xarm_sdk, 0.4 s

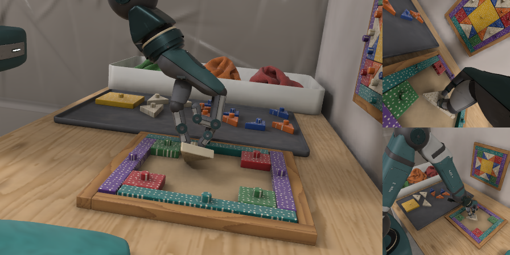R 551 -88 846, 1 -20 -98, 100 8 -1, 2, tips 15 34 124, 16 58 125, 7 44 69. Base. Camera 586 -661 1033, -7 96 -28, 99 10 9
arm.set_servo_cartesian([551.0, -87.6, 845.9, -179.6, 11.6, 94.6])
arm.set_gripper_position(21)
arm.move_thumb(15.2, 33.6, 124.1)
arm.move_index(15.8, 58.0, 125.1)
arm.move_middle(6.7, 44.0, 68.9)
base.move(0.0, 0.0, 0.0)

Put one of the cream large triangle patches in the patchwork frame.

arm.set_servo_cartesian([552.3, -101.9, 829.5, -180.0, 12.0, 93.0])
arm.set_gripper_position(0)
arm.move_thumb(15.4, 36.5, 123.3)
arm.move_index(16.1, 55.4, 124.3)
arm.move_middle(6.6, 43.9, 69.0)
base.move(-0.2, 0.0, 0.0)
